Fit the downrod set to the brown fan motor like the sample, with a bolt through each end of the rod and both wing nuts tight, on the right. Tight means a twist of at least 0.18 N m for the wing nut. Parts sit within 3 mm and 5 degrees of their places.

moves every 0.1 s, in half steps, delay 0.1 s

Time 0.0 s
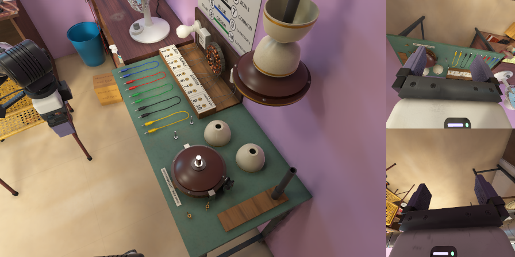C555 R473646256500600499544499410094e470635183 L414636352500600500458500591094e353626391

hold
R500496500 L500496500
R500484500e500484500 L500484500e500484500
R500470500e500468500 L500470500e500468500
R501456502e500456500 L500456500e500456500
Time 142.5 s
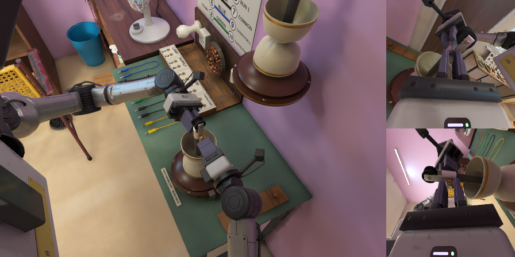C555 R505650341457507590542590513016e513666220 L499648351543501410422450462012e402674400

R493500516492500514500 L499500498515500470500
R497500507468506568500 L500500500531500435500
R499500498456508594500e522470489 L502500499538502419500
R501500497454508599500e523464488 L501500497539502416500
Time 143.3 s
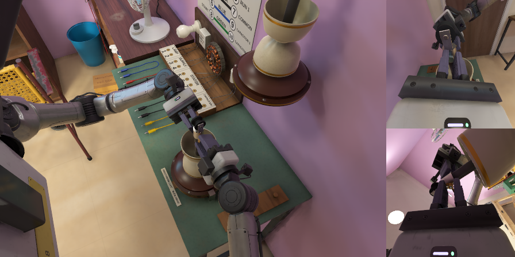C555 R503649343457507590455585472016e518658221 L498649351544501410419544461012e404680392

R502500499456508598500e520460495 L500500500539502416500
R500498500458506590500 L500500500537500422500
R500500500472504559500 L500502500524500451500
R500500500
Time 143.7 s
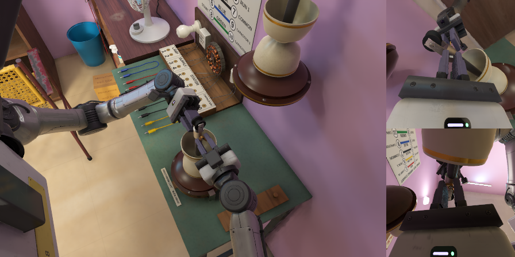C555 R503649343457507590414528457016e522650220 L499649351544501410458588480012e406684387

R500500500498500504500
R500500500500500500500
R502500499501500497500 L500500500499502505500
R506500490507500484500 L500500500484500533500
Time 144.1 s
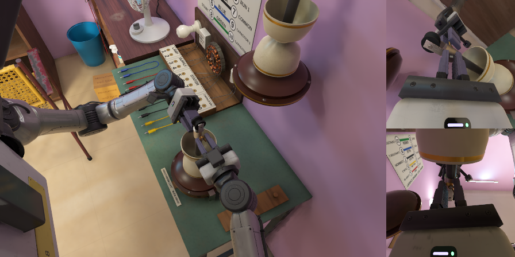C555 R503649343457507590413523457016e523649220 L499649351544501410460590481012e406685386

R508500481516498467500 L500500500471500564500
R505502485530494438500 L499500498462500581500
R501500495543492412500 L500498500461500584500
R500500500547492400500e480540505 L498498501460500582500
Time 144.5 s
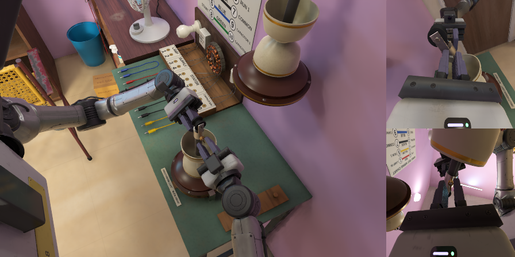C555 R504649340457507590428557461016e521653217 L499649351543501410426557465012e405682390

R498500501548492397500e481534507 L498500501460498582500
R500500500547492395500 L499500498461498584500
R500500500548492397500 L500500500461500584500
R500500500548492397500 L500500500461500584500
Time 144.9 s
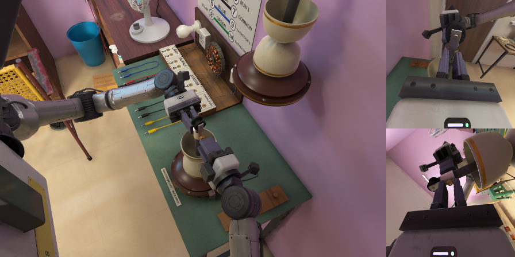C555 R505650340457508590491599487016e517661219 L499649351543501410410494457012e403678395

R499500503546492401500e479532512 L500500500463500578500
R494500510536494423500e489520516 L500500500476500549500
R492500519521496457500e494510522 L500500500494500513500
R493500516495502515500e504494511 L500500500515500470500
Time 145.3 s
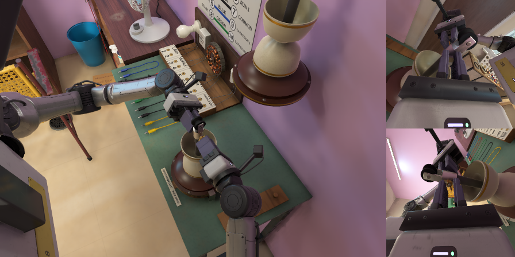C555 R504649342457508590550585517016e512667222 L499648351543501410423448463012e402673400

R497500507470506567500 L500500500531500435500
R500500500456508594500 L501500497538500419500
R501500497453508598500 L501498497539502416500
R500500500454508599500e523464488 L499500498539502416500
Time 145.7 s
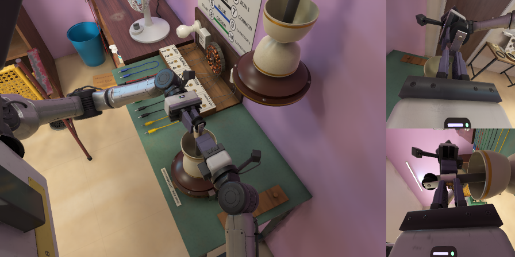C555 R503649343457507590506600495016e514665222 L499649351544502410410495456012e402676397

R500500500454506599500e523462491 L500500500539502416500
R502500499453506598500e524460493 L500500500539500416500
R502502499453508598500e522460494 L500500500539500416500
R500502500453508598500e522460494 L500500500539502416500
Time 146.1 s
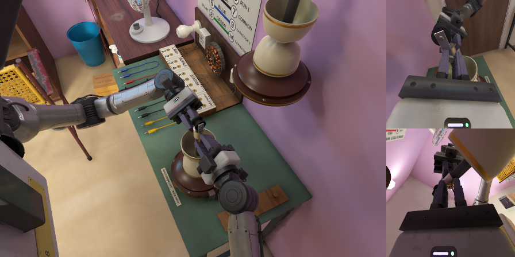C555 R503649343457507590441573466016e519657221 L499649351544501410427558465012e404681391

R501500497459506587500e518464494 L500500500534502428500
R506500490479504543500 L500500500507500484500
R508500481506500490500 L500500500480500545500
R505500485528496441500 L500500500464500577500
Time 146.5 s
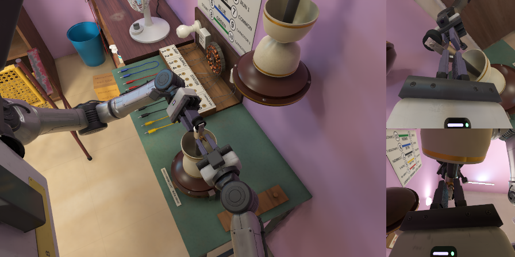C555 R504649342457507590415531457016e522650219 L499649351543501410446581475012e406684387

R501500495540492411500 L500500500460498582500
R500498500548492397500e478540506 L498500501460498582500
R500500500550492396500e477540509 L498500501460500582500
R498502501548492397500e476540510 L500500500461500584500
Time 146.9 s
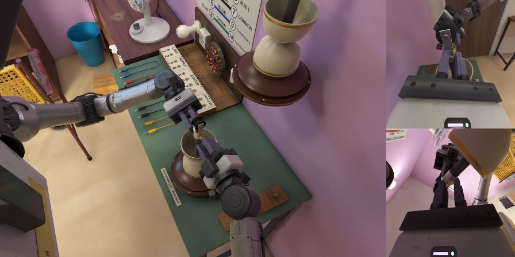C555 R504649341457507590455585472016e519658218 L499649351543501410413528459012e404680392

R501500502548492397500e477538512 L499500498461500584500
R501500502548492397500e477534512 L499498498461500584500
R499500503546492401500e479532512 L500500500463498578500
R494500510536494423500e485522518 L500500500476498549500
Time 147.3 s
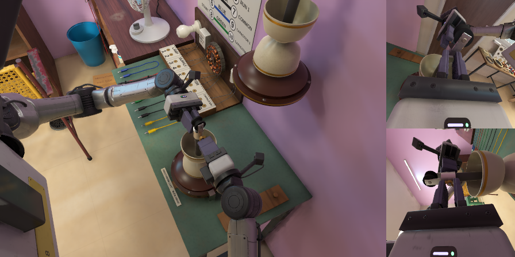C555 R505650341457507590527596505016e514665220 L499648351543501410416462460012e402675398

R490500518520496455500 L500500500492500514500
R492500514495502515500 L500500500515502470500
R499500505470506567500 L500500500531502435500
R502500499456508594500 L499500498538500419500
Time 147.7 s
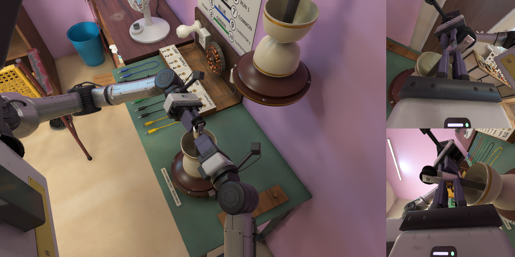C555 R503650344457507590540591512016e512668224 L499649352543501410416463460012e402674399

R502500499453508598500e523466488 L499498498539500416500
R500500500454508599500e526462489 L500498500539502416500
R502500499454506599500e524462490 L500498500539502416500
R502500499453506598500 L500500500539502416500
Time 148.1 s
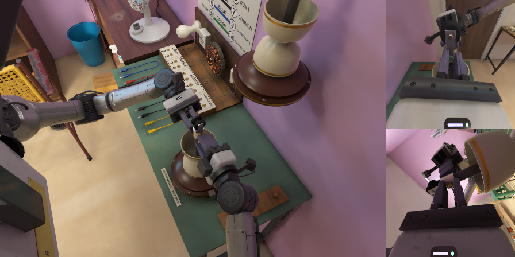C555 R503649344457507590471593479016e516662222 L499649351543502410413529459012e403679394

R502500499453508598500 L500500500539500416500
R499500498455508597500 L500500500539502416500
R501500497460508589500 L499500498534502428500
R506500490479504543500 L500500500507500484500
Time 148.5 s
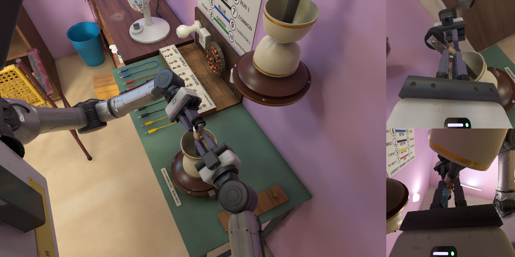C555 R503649343457506590419542458016e521654220 L499649351543501410447582476012e406684388

R508500481504498491500 L500500500478500546500
R505500485528494441500e487522489 L498500501464500577500
R500502496542492410500 L500500500461498584500
R500500500548492397500 L500500500461498584500
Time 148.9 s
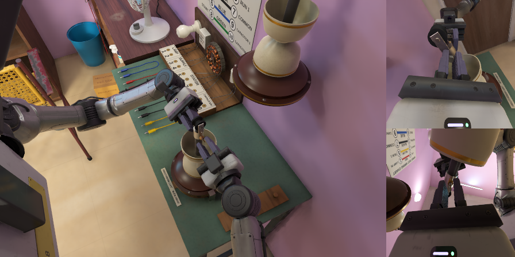C555 R504649341457507590427556461016e520654218 L499649351543502410426557465012e405682390

R500500500548492397500 L500500500460500582500
R500500500548492397500e477538509 L500500500459500583500
R500500500550492396500e480534510 L500500500460500585500
R500500500548492397500 L500500500461498584500
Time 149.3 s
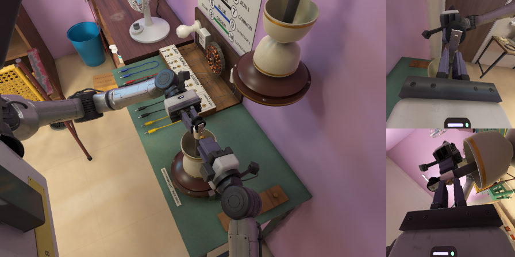C555 R504649341457507590491599487016e515663219 L499649351543501410410494457012e403678395

R499500503546494401500 L500500500464498577500
R494500513536494423500 L499500498476500549500
R491500520521496457500 L500500500494500513500
R493500516493500516500 L500500500514500468500
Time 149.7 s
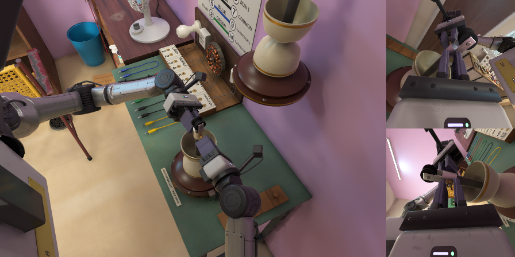C555 R504649342457508590550585517016e511669222 L499648351543501410423448463012e402673400

R499500505468506568500e516478495 L500500500531500435500
R502500499456508594500e522468487 L501500497538502419500
R502500496453508598500e522468487 L501498497539502416500
R502500499453508598500e522468489 L500500500539502416500
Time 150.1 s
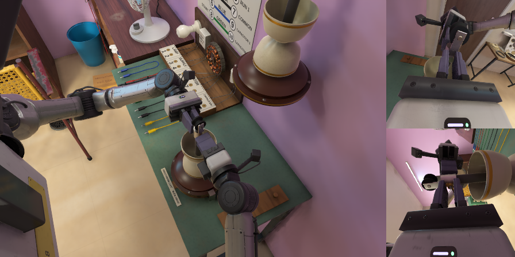C555 R503649344457507590506600495016e514666223 L499649351543501410410496457012e403677397

R500502500453508598500e522466489 L498500501539500416500
R500500500456508598500e521464492 L500500500539500416500
R501500497456508598500 L499500498539500416500
R501500497453508598500 L500500500539502416500
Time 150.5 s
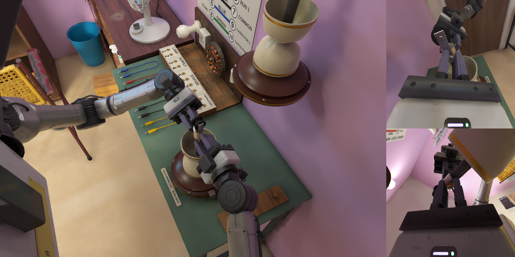C555 R503649344457506590441573466016e518659221 L499649351544501410427558465012e404682391

R500500500457506591500 L500500500537502422500
R500500500472504559500 L500500500524500451500
R500500500490502522500 L498500501509500480500
hold
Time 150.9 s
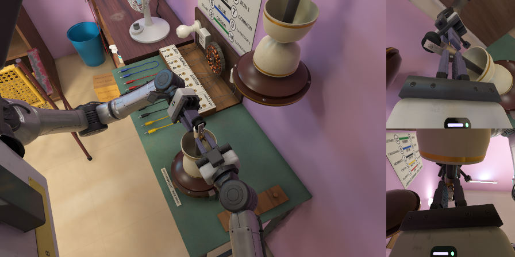C555 R503649343457507590413523457016e521652220 L499649351544501410460590482012e406685386

L500500500
hold
R501500497501500497500 L500500500497500507500
R506500490507498484500 L499500498484500535500
R508500481516496467500 L499500498471500564500
